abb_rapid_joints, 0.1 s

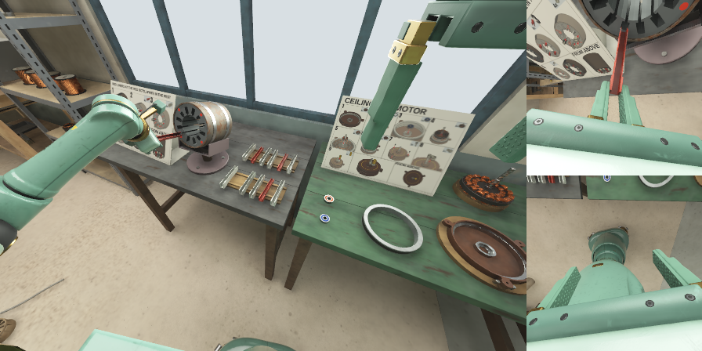R joints 137 35 -80 110 -97 135 -145, 324 -128 437, 0 0 -100, 0 -100 0, 110. L joints 51 59 -31 107 66 -103 18, 584 446 209, 63 33 -70, -41 -62 -66, 15. Torso joints 311. Base. Camera 158 13 529, 70 12 -70, 16 -99 0
T_ROB_R: MoveAbsJ [137.1,34.8,-79.6,110.5,-97.3,135.2,-145.2], vmax, fine, tool0;
T_ROB_R: g_MoveTo 110.0;
T_ROB_L: MoveAbsJ [51.4,59.1,-31.5,107.0,66.2,-103.3,18.1], vmax, fine, tool0;
T_ROB_L: g_MoveTo 15.4;
Set_torso [310.7];
Set_base [0.0,0.0,0.0];

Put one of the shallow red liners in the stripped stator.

T_ROB_R: MoveAbsJ [137.1,34.8,-79.6,110.4,-97.3,135.2,-145.3], vmax, fine, tool0;
T_ROB_L: MoveAbsJ [51.7,58.5,-31.7,106.3,65.6,-103.0,17.8], vmax, fine, tool0;
T_ROB_L: g_MoveTo 0.0;
Set_base [-0.1,0.0,0.0];
